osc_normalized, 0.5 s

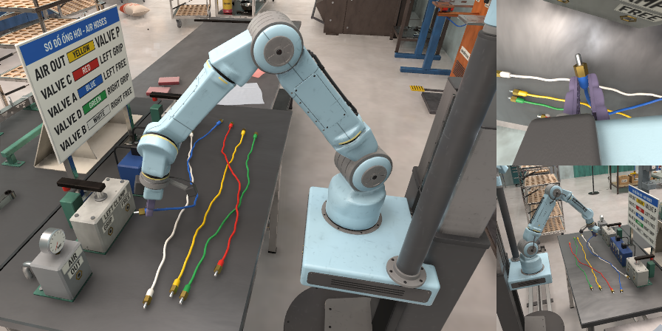R 571 196 89, 24 12 -96, 43 -91 0, 13. Base. Camera 199 798 692, 16 -80 -58, -98 -20 0

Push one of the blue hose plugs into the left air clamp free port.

[0.104, -0.162, -0.117, 0.003, 0.000, -0.549, 0.99, 0.000, 0.000, 0.000]
